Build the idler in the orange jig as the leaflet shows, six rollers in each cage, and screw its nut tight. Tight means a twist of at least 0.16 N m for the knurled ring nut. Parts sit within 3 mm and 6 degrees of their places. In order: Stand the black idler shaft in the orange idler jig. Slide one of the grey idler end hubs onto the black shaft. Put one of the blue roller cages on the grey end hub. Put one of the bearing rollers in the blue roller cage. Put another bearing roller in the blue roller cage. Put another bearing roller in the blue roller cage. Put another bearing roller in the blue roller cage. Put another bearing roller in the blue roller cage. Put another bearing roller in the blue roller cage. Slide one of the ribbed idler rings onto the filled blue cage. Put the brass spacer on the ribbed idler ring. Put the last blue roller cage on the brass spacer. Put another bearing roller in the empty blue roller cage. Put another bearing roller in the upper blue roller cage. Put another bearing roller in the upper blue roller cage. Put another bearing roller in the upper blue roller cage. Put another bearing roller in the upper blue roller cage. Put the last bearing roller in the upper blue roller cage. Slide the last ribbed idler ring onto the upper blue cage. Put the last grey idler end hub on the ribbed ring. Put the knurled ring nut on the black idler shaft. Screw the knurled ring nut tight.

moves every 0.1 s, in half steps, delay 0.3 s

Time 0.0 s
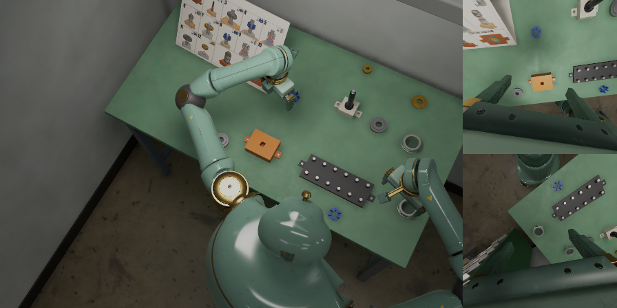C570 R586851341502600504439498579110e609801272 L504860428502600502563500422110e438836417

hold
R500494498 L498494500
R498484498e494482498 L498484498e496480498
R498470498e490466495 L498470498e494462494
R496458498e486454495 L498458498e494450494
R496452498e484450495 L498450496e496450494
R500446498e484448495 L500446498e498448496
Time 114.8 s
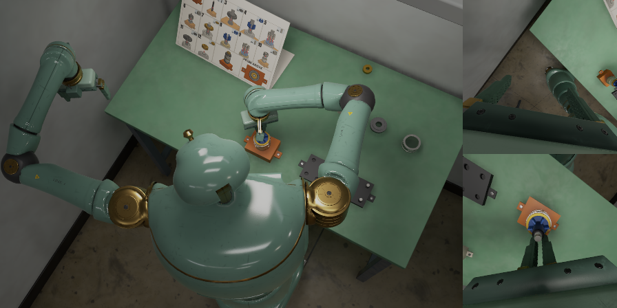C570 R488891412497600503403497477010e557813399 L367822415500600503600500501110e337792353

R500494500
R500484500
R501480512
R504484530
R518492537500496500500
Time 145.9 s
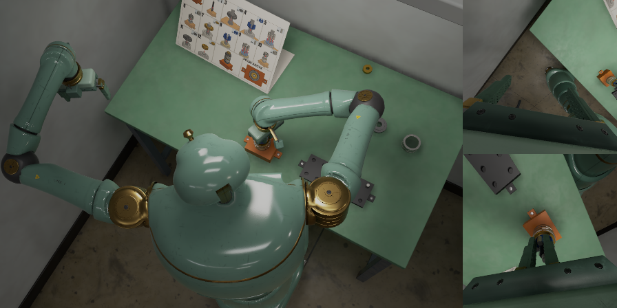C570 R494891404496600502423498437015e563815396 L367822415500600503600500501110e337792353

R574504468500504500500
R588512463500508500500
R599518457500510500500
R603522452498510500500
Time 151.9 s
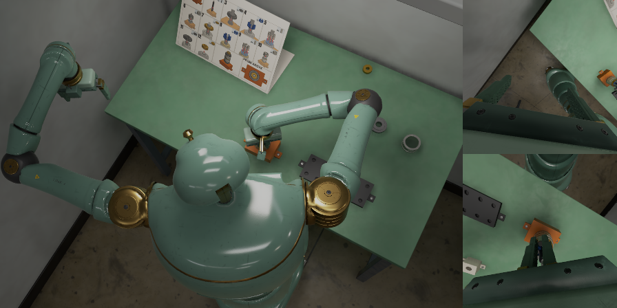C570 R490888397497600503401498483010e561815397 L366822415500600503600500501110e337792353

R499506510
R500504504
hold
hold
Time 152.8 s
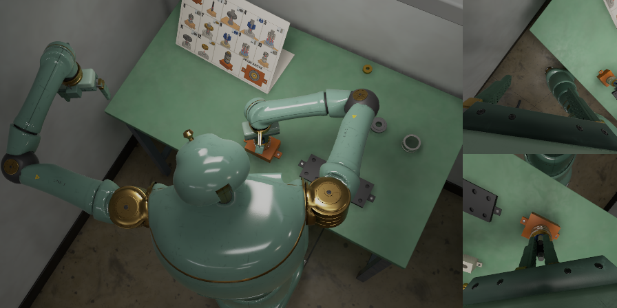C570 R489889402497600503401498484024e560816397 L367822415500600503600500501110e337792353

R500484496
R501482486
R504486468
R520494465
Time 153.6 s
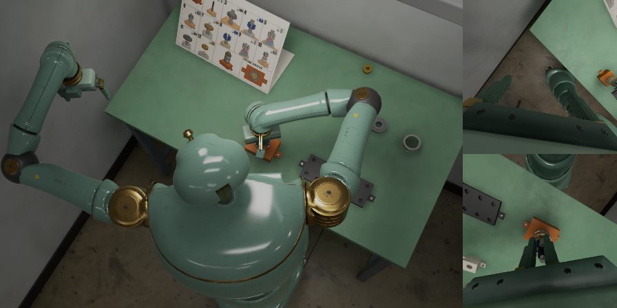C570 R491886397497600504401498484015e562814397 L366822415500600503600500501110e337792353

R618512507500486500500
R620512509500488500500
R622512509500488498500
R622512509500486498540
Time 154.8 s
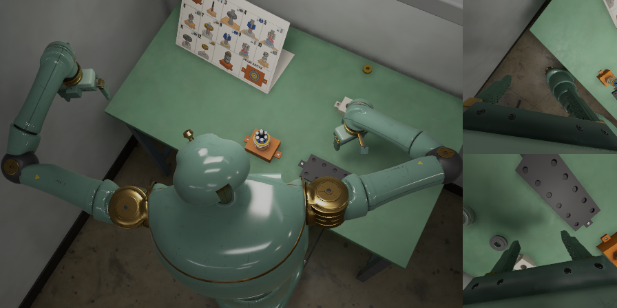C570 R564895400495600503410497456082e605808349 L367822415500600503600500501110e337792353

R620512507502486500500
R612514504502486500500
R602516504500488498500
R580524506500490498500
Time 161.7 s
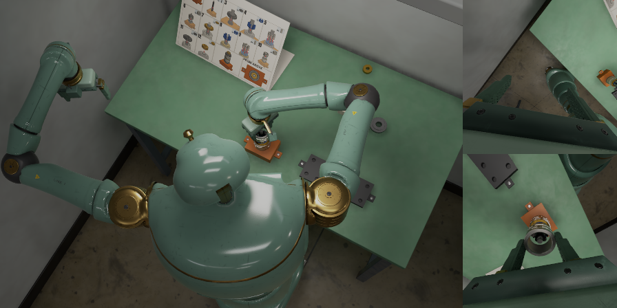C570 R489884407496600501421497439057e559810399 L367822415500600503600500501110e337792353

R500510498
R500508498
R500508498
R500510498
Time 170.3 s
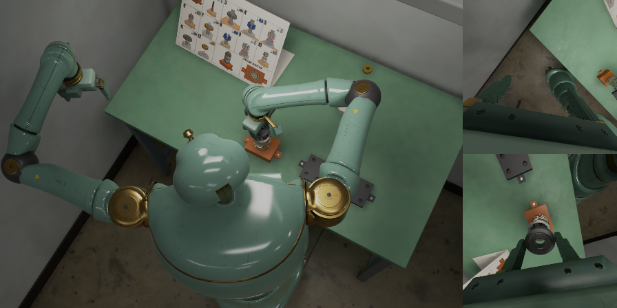C570 R489878407496600500439498421057e559806399 L366822415500600503600500501110e337792353

hold
hold
R502508500
R502518500
R502522500
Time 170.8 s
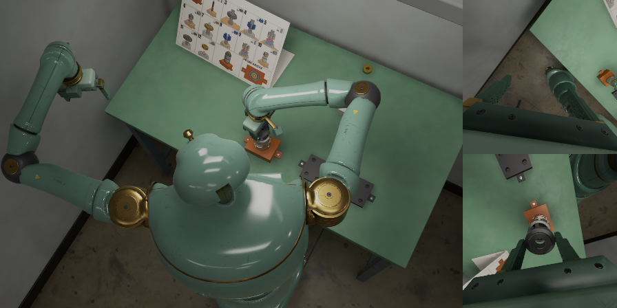C570 R489879407496600500439498421057e559807399 L366822415500600503600500501110e337792353

R502522500
R502522500
R500520500
R500518500
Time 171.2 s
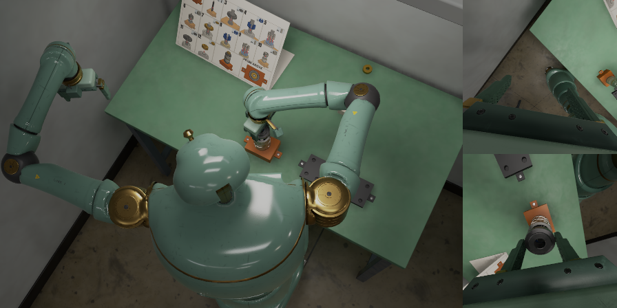C570 R490883407496600500439498421057e559810399 L367822415500600503600500501110e337792353

R500514500
hold
R500500500
hold
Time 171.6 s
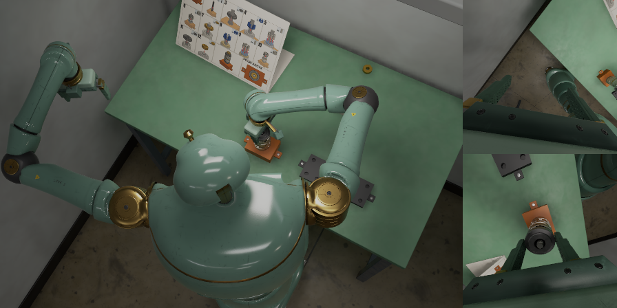C570 R490888407496600500439498421057e559813398 L367822415500600503600500501110e337792353

hold
R500500500500500500524
hold
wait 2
R500492498
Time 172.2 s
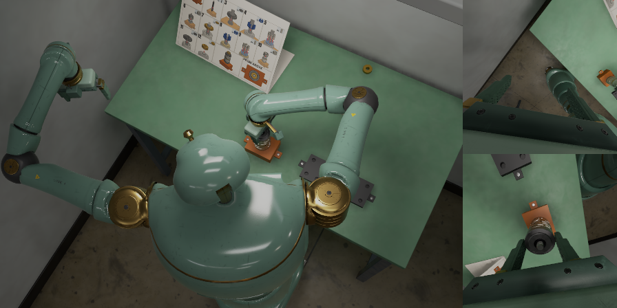C570 R490888407496600500439498421068e559814398 L367822415500600503600500501110e337792353

R500480498
R504462500
R508446504
R519452513498492498500
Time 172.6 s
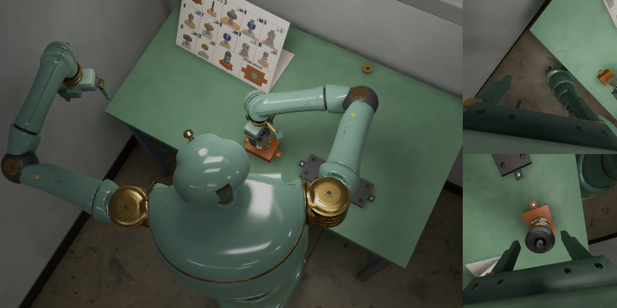C570 R490887407496600500439498421081e559814398 L367822415500600503600500501110e337792353

R537472522496478492500
R560496535493466488500
R579516551491458483500
R595526561493452480500
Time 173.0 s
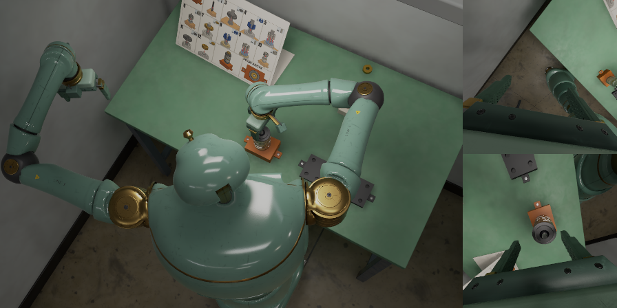C570 R493878409497600500443498418081e561807398 L366822415500600503600500501110e337792353

R600530568495450478500
R600530568497448478500
R598528568499448476500
R598528568501448476476
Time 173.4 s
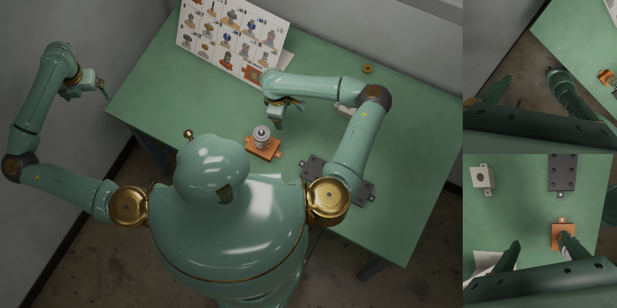C570 R511881421511599495473498404081e566807396 L367822415500600503600500501110e337792353

R600528572503448476500
R600528574507448478500
R598526574509448478500
R600526574511448479500
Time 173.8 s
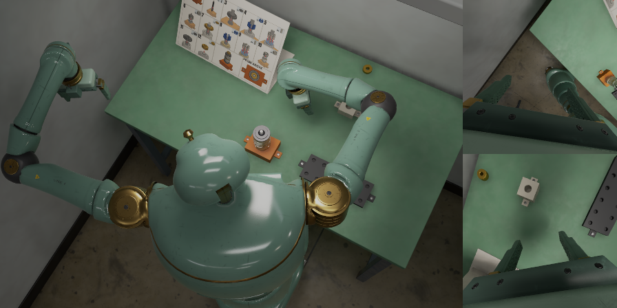C570 R533887436528596501512498401059e570812393 L366822415500600503600500501110e337792353

R598526576513448479500
R594526577517448481500
R592526577519446483500
R588524575519448485500
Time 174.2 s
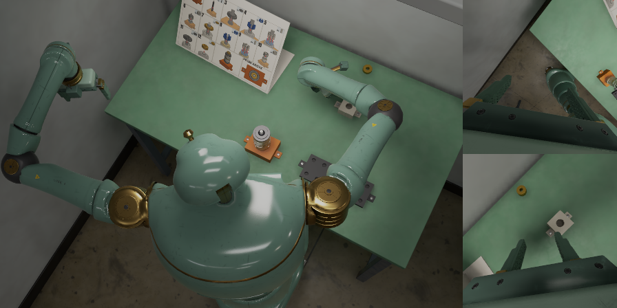C570 R555893453539590520549498413057e575817389 L367822415500600503600500501110e337792353

R584522573519450487500
R572522566519452489500
R559522553519456491500
R544530539514466495500
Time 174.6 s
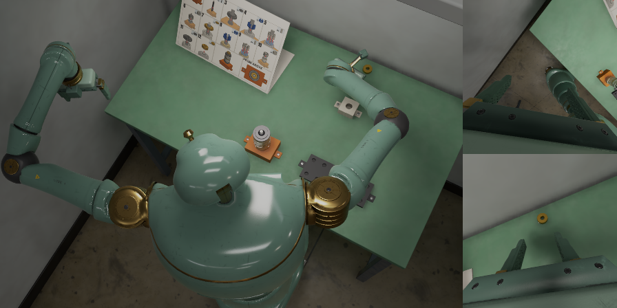C570 R575899470537581544578499437057e579821384 L367822415500600503600500501110e337792353

R529540526
R513542515504494500500
R502532506504498500500
R498520500
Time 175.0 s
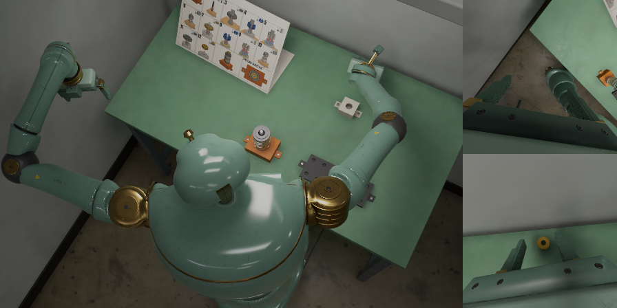C570 R587905481527574561592499460057e578825383 L367822415500600503600500501110e337792353

R498508500
hold
R500500500
hold
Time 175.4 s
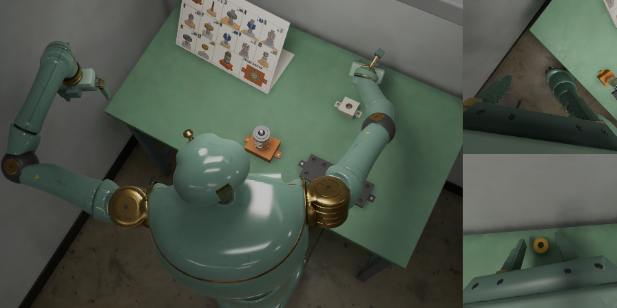C570 R588911482527573562592500461057e572831385 L367822415500600503600500501110e337792353

hold
hold
R498512500
R498522500
R498522500
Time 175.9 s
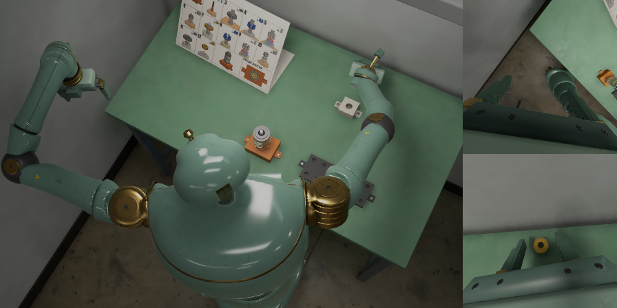C570 R588912482527573563592500461057e572831385 L367822415500600503600500501110e337792353

R500518498
R500510498
R500504500500500500460
R500502500500500500460
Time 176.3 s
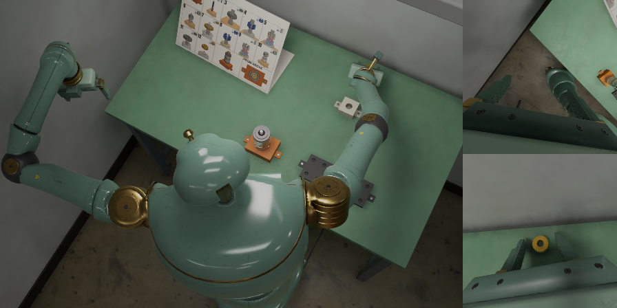C570 R588916482526573563592500461057e568834386 L367822415500600503600500501110e337792353

R500500500500500500460
hold
R500498498
R498486498
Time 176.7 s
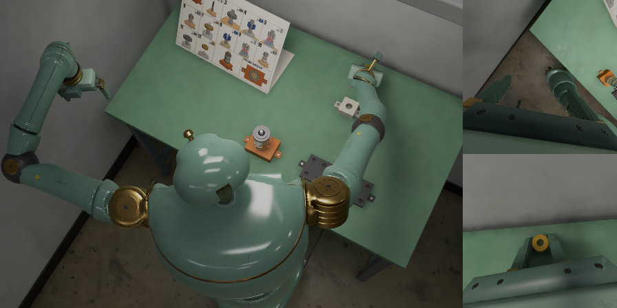C570 R588917482526573563592500461033e566836387 L366822415500600503600500501110e337792353

R496470498
R488454491500496500500
R475446481500488500500e563450478
R450450465500476500500
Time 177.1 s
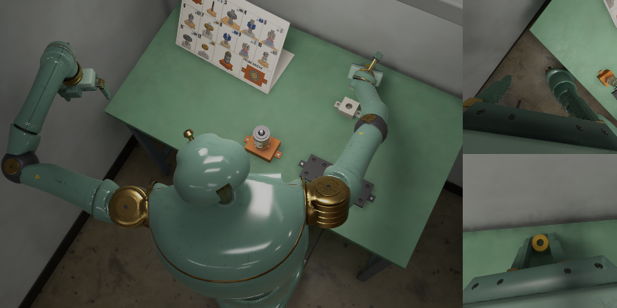C570 R588915482527573563592500461033e568835386 L367822415500600503600500501110e337792353

R425460448500464500500
R409462437500458502500
R402460432500454502500
R396462430500452500500
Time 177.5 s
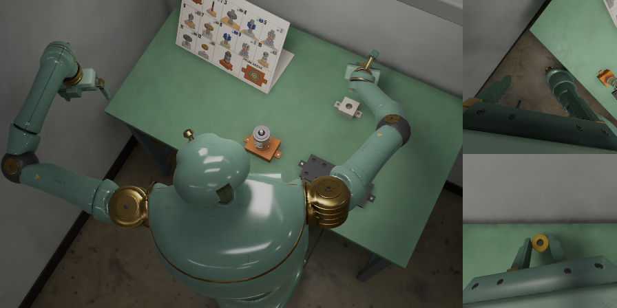C570 R579905476519573565596499473033e581825381 L367822415500600503600500501110e337792353

R394462428500452500500
R392460426498454502500
R392458426498454502500
R396460426500452500500
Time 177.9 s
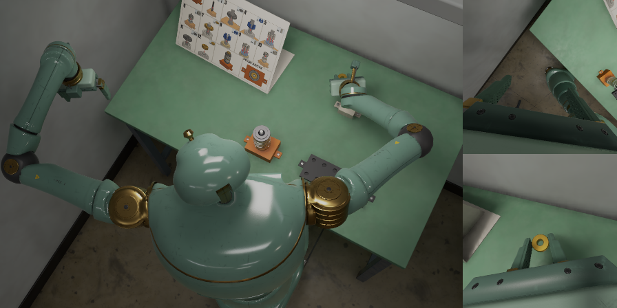C570 R557896462496573568600499507033e592818371 L367822415500600503600500501110e337792353

R398460426500452500500
R400462422498452502500
R402466420498452502500
R400466420500452500500
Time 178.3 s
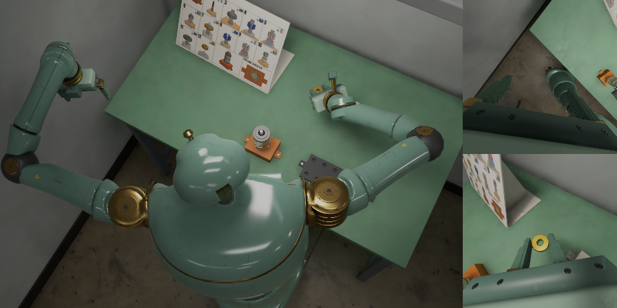C570 R534887446473573563591498540033e597813367 L367822415500600503600500501110e337792353

R400464420500454500500
R402462422498454500500
R406462427498454500500
R417470435498460500500
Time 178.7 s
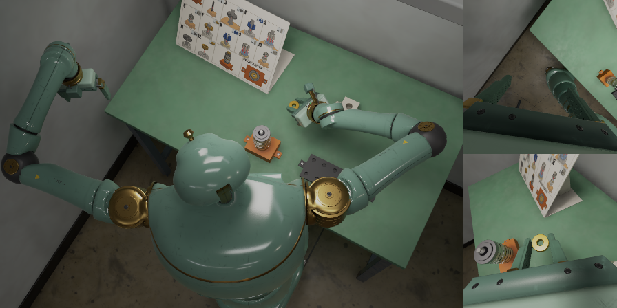C570 R513879429453573550572499569033e597807368 L367822415500600503600500501110e337792353

R433480446500466502500
R452498459500476502500
R470516472500486500500
R485524485500494500500
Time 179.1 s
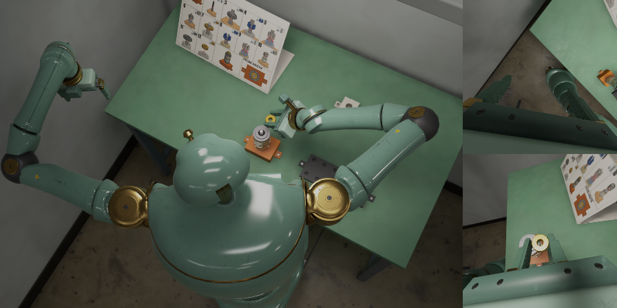C570 R493872414441574533547499588033e591801376 L366822415500600503600500501110e337792353

R494522494
R498512498
hold
hold
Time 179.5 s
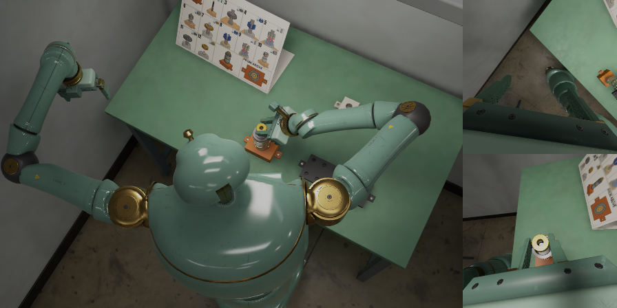C570 R488876409438574527539499592033e587802380 L367822415500600503600500501110e337792353

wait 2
R500502500
R502504500
R502506500
R502508500
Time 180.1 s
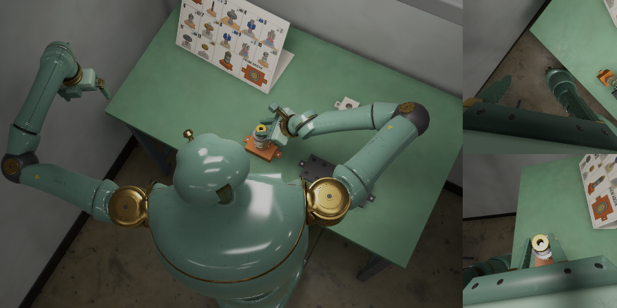C570 R487877409438573527539499592033e587804380 L367822415500600503600500501110e337792353

R502508500
R500506500
R500504498
hold
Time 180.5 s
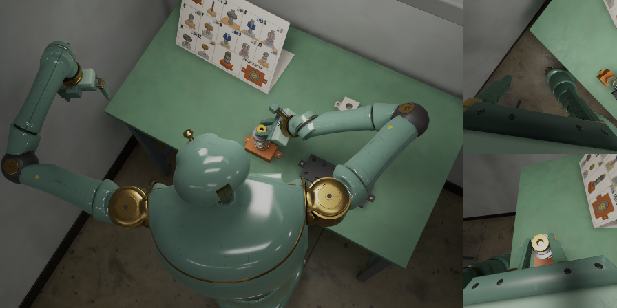C570 R488879409438573527539499592033e587805380 L367822415500600503600500501110e337792353

hold
hold
R502500500500500500515
hold
